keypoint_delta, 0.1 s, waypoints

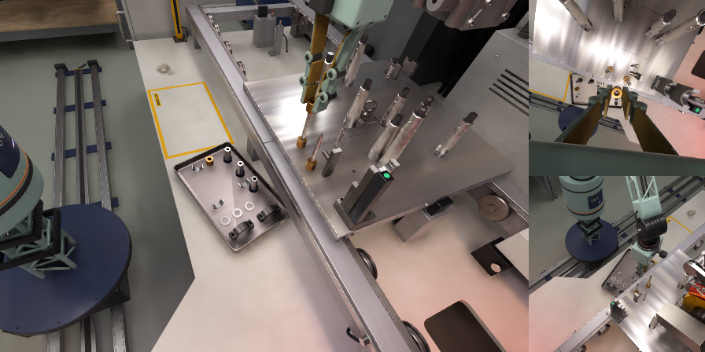R 137 328 471, -1 100 0, 58 1 -82, 25. Base. Camera 727, 7 79 61, 100 -9 0

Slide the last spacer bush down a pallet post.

R541496500506501496498501504 B500500500
